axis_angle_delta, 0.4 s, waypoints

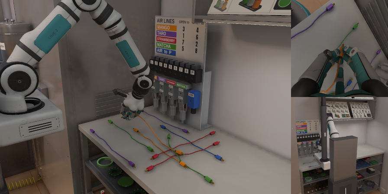R 530 83 98, -8 53 -85, 99 -3 -11, 9, tips 0 -10 148, 21 -3 151, 9 13 149, -5 12 148, -10 0 147. Base. Camera -84 -932 594, 55 77 -32, 81 -58 0

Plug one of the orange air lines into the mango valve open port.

position: 5.9 -4.0 8.3; rotation: -0.19 -0.37 -0.91 25.9; gripper: 0.0; thumb: 0.0 2.0 -1.3; index: -1.6 0.0 -0.7; middle: -0.5 -1.0 -0.5; ring: 0.6 -1.3 -0.7; little: 0.9 -0.2 -0.4
base: 0.0 0.0 0.0
